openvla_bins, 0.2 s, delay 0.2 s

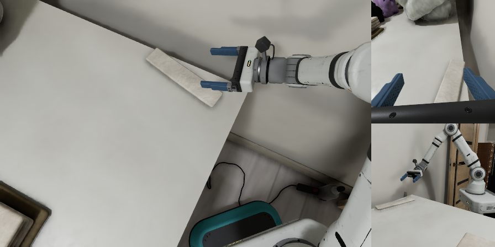R 67 -151 749, -91 -12 40, 27 -89 36, 97. Camera 807, 1 -35 -94

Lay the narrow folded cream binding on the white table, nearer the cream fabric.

112 125 157 121 148 145 225
